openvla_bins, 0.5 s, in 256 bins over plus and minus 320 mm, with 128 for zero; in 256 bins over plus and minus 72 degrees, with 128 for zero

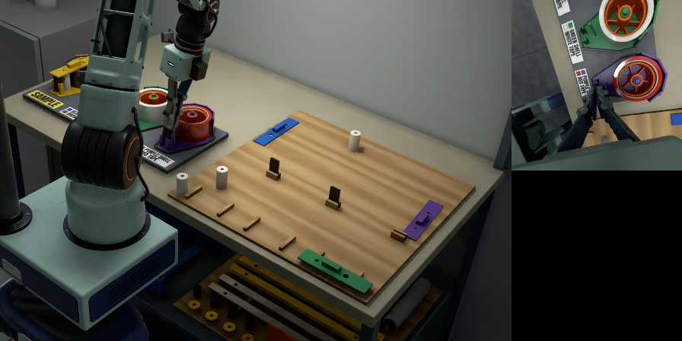R -193 -117 1659, -27 81 52, 57 -30 76, 3. Base. Camera 954, 7 -82 -57

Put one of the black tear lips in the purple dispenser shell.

124 129 128 130 138 114 0 128 128 128
